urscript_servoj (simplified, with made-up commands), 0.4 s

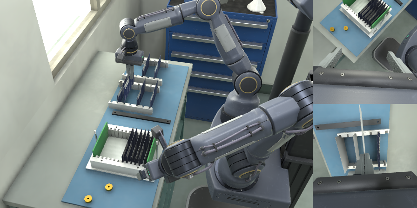R joints -5 36 9 74 -23 75 -71, 547 -168 178, 0 4 -100, 100 0 0, 0. L joints 24 -15 -11 107 13 76 -93, 310 351 272, 33 -42 -85, -79 -61 0, 110. Torso joints 532. Base. Camera 197 908 1058, 16 -72 -68, -98 -22 0
right: servoj([-0.0868, 0.6323, 0.1530, 1.2847, -0.4097, 1.3164, -1.2316])
right: rq_move(255)
left: servoj([0.4218, -0.2622, -0.1977, 1.8589, 0.2338, 1.3326, -1.6190])
left: rq_move(0)
set_torso([0.532])
set_base([0.000, 0.000, 0.0000])

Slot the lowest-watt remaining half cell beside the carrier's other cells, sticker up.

right: servoj([-0.2555, 0.6871, 0.1811, 1.3088, -0.3977, 1.2961, -1.0254])
set_base([0.000, 0.000, 0.0003])
